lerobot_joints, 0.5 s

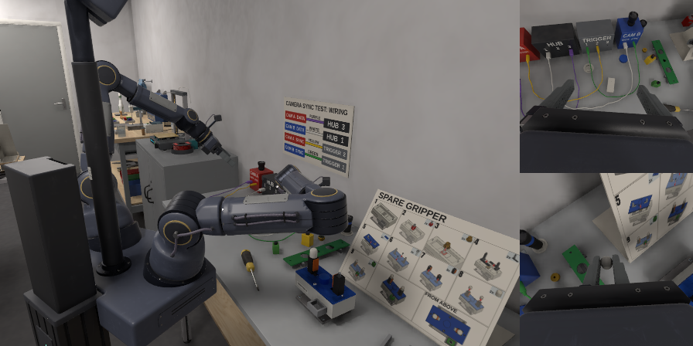R joints 61 64 79 111 57 -96 104, 502 -401 993, 35 -55 -76, -84 -53 0, 20. L joints -36 19 -24 107 24 23 130, 527 55 1149, 53 -45 -72, -64 -77 0, 110. Torso joints 590. Base. Camera -445 -787 1497, 78 55 -30, 58 -81 0
{"right_j1.pos": 61.2, "right_j2.pos": 64.4, "right_j3.pos": 78.8, "right_j4.pos": 110.6, "right_j5.pos": 57.4, "right_j6.pos": -95.5, "right_j7.pos": 103.5, "right_grip.pos": 18, "left_j1.pos": -35.7, "left_j2.pos": 19.2, "left_j3.pos": -23.8, "left_j4.pos": 106.8, "left_j5.pos": 24.2, "left_j6.pos": 22.9, "left_j7.pos": 129.8, "left_grip.pos": 100, "t1.pos": 590.1, "forward.pos": 0.0, "left.pos": 0.0, "turn_left.pos": 0.0}

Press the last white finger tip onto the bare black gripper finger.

{"right_j1.pos": 65.7, "right_j2.pos": 45.1, "right_j3.pos": 85.0, "right_j4.pos": 130.3, "right_j5.pos": 78.0, "right_j6.pos": -96.6, "right_j7.pos": 120.7, "right_grip.pos": 0, "left_j1.pos": -35.6, "left_j2.pos": 19.3, "left_j3.pos": -23.7, "left_j4.pos": 106.9, "left_j5.pos": 24.3, "left_j6.pos": 22.7, "left_j7.pos": 129.6, "left_grip.pos": 100, "t1.pos": 590.7, "forward.pos": 0.0, "left.pos": 0.1, "turn_left.pos": 0.0}
